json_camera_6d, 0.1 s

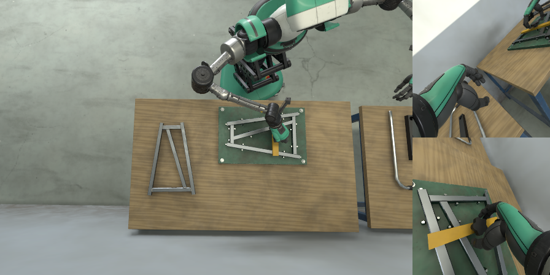R 358 -21 1133, -4 13 99, 72 69 -6, 58, tips 15 10 125, 23 83 126, 6 83 126, -10 39 63, -22 40 57. L 919 -210 1068, -19 49 85, 41 -75 52, 36, tips 15 -21 124, 23 -72 126, 6 -73 126, -10 -41 66, -21 -40 59. Base. Camera 1200, 0 -12 -99
{"right": {"position": [0.358, -0.021, 1.133], "rotation": [0.693, -0.711, 0.116, 0.720, 0.691, -0.061], "gripper": 0.058, "thumb": [0.015, 0.010, 0.125], "index": [0.023, 0.083, 0.126], "middle": [0.006, 0.083, 0.126], "ring": [-0.010, 0.039, 0.063], "little": [-0.022, 0.040, 0.057]}, "left": {"position": [0.919, -0.210, 1.068], "rotation": [-0.892, -0.449, 0.054, 0.409, -0.750, 0.520], "gripper": 0.036, "thumb": [0.015, -0.021, 0.124], "index": [0.023, -0.072, 0.126], "middle": [0.006, -0.073, 0.126], "ring": [-0.010, -0.041, 0.066], "little": [-0.021, -0.040, 0.059]}, "base": [0.000, 0.000, 0.000]}

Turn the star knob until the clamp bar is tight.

{"right": {"position": [0.359, -0.019, 1.133], "rotation": [0.324, -0.937, 0.131, 0.946, 0.325, -0.017], "gripper": 0.058, "thumb": [0.015, 0.010, 0.125], "index": [0.023, 0.083, 0.126], "middle": [0.006, 0.082, 0.126], "ring": [-0.009, 0.039, 0.065], "little": [-0.022, 0.040, 0.059]}, "left": {"position": [0.919, -0.210, 1.068], "rotation": [-0.892, -0.449, 0.054, 0.409, -0.750, 0.520], "gripper": 0.036, "thumb": [0.015, -0.021, 0.124], "index": [0.023, -0.072, 0.126], "middle": [0.006, -0.073, 0.126], "ring": [-0.010, -0.041, 0.066], "little": [-0.021, -0.039, 0.058]}, "base": [0.000, 0.000, 0.000]}
